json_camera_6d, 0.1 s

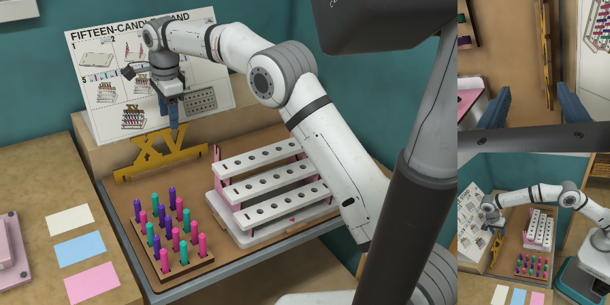R -154 -90 1125, -1 79 61, -47 -54 70, 58. Base. Camera 1609, 1 -79 -61
{"arm": {"position": [-0.154, -0.090, 1.125], "rotation": [-0.882, 0.281, -0.378, -0.471, -0.539, 0.698], "gripper": 0.058}, "base": [0.000, 0.000, 0.000]}

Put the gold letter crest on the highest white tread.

{"arm": {"position": [-0.182, -0.081, 1.144], "rotation": [-0.880, 0.282, -0.383, -0.475, -0.543, 0.692], "gripper": 0.058}, "base": [0.000, 0.000, 0.000]}
